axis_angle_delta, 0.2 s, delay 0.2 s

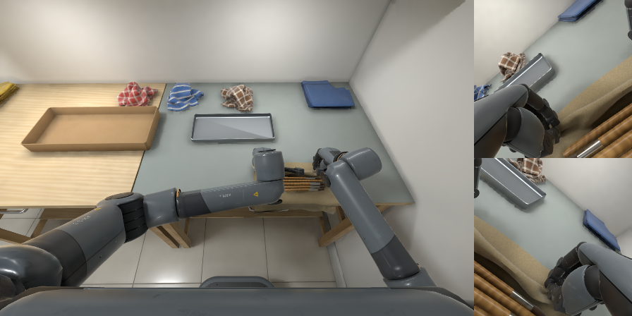R 509 -293 16, 0 0 -100, 100 0 0, 0, tips 18 51 117, 25 59 124, 6 52 121, -13 41 58. L 509 -97 16, 0 0 -100, -100 0 0, 0, tips 18 -48 118, 25 -60 124, 6 -56 122, -13 -41 58. Base. Head 0 54. Camera 122 0 629, 58 0 -81, 0 -100 0

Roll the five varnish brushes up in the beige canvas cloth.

right position: -0.3 0.0 -0.1; rotation: -0.02 1.00 0.05 0.2; thumb: 0.1 0.6 -0.2; index: -0.1 -1.1 -0.4; middle: 0.0 -0.4 -0.2; ring: 0.0 0.3 -0.2
left position: -0.4 0.1 -0.1; rotation: 0.33 0.93 -0.17 0.2; thumb: 0.2 -1.8 -0.9; index: -0.1 1.7 -0.6; middle: 0.0 1.0 -0.4; ring: 0.0 -0.2 -0.2
base: 0.0 0.0 0.0
